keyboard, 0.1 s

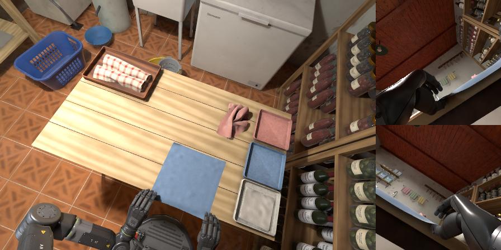R 161 845 -71, 21 31 93, 7 -95 30, 22, tips 15 27 125, 21 64 125, 4 65 126, -13 63 122, -28 66 109. L -71 845 13, 45 32 83, -16 95 -28, 20, tips 15 -28 125, 21 -63 126, 4 -62 126, -13 -64 122, -28 -67 109. Base. Camera 858, 9 92 38, 100 -9 0

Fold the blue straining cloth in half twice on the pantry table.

R> x11 thumb 0 2 0 index 0 -1 0 middle 0 -2 0 ring 0 -2 0 little 0 -1 0 L> x10 thumb 0 -1 0 index 0 2 0 middle 0 2 0 ring 0 2 0 little 0 1 0
